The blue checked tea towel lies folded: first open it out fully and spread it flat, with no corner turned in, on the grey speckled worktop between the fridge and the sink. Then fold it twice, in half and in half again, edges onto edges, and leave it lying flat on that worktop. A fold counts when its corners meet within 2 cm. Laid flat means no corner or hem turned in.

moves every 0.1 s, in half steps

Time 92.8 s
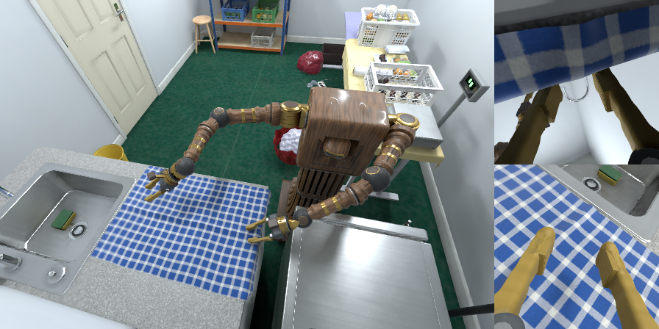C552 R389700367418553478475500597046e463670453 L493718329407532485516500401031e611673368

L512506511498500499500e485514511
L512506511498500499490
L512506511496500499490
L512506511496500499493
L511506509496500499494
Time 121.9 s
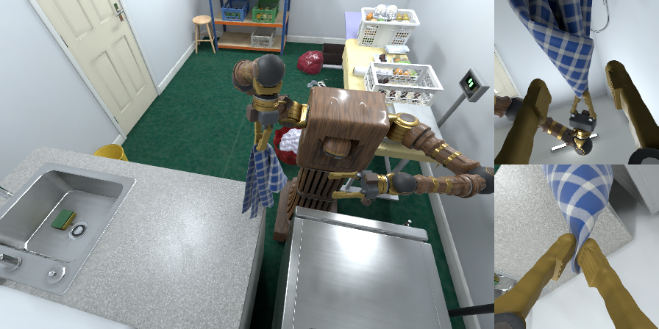C552 R505625361490597477533481408005e495612439 L565664351401509506494499400060e695666360

R502498506505460509500 L497498509501500502500
R502498506505458509500 L486502515509506508500
R501500504505458509500 L475508520517510514497
R501500504503460510500 L466512525524514518500
R501500504503460510500 L465512528527516521500
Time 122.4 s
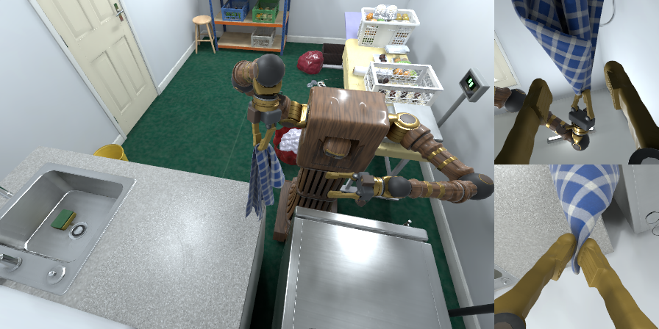C552 R505625361490597477562488423005e495613439 L562665352401502511489507401057e692675357

R502498506504460511500e505510461 L463512530527518521500
R501498504505458511500 L465512528528518523500
R501500504505458511500 L465512528528518523500
R503500503505458509500 L464512526530518522497
R504498505505460509500 L465512528529518520500
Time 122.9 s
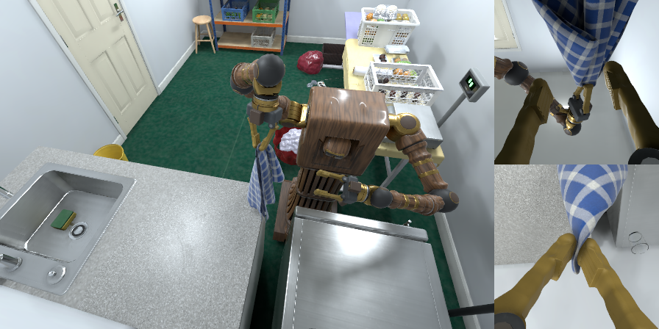C552 R505625361489597477582495442005e494614438 L555668357404485522475523406056e679700358

R502498506505460509500 L465512528529518520500
R501500504503458510500 L466514527527516521500
R501500504503458510500 L466512525528516523500
R501500504503458510500 L466512525528516523500
R501500504505460511500 L466512525528518523496
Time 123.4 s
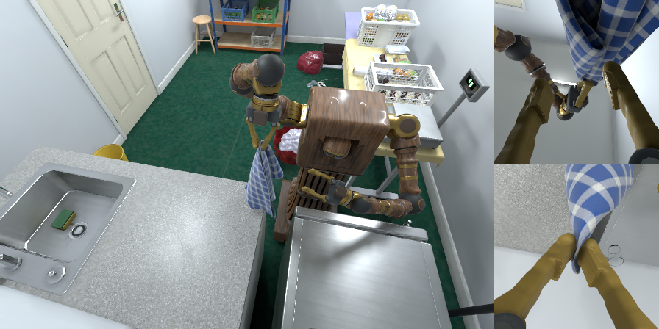C552 R505625361490597476596503472005e493615437 L547671362412463529457538418054e663720366

R501500504505460511500 L466514525527518521500
R502498506503462510500 L468512525527518519500
R504498505502472506500 L479508519519512515500
L489502512
hold
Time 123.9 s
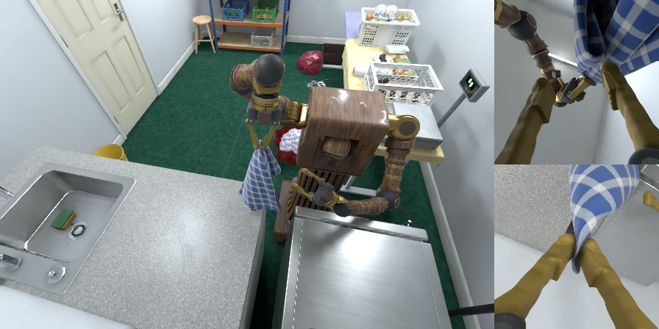C552 R505625361490597476599509496005e493615437 L541674366421448531444544430050e650731376

hold
hold
hold
hold
hold
